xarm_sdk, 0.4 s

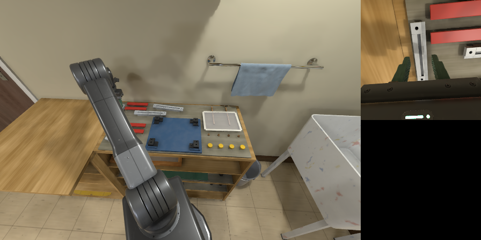R 759 90 852, 0 -1 -100, -42 -91 1, 42. Base. Camera -91 -28 1486, 65 -26 -72, -37 -93 0
arm.set_servo_cartesian([759.3, 89.7, 852.0, 179.7, 0.1, -24.9])
arm.set_gripper_position(326)
base.move(0.0, 0.0, 0.0)

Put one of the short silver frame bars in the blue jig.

arm.set_servo_cartesian([760.7, 91.3, 843.5, 179.7, 0.1, -25.4])
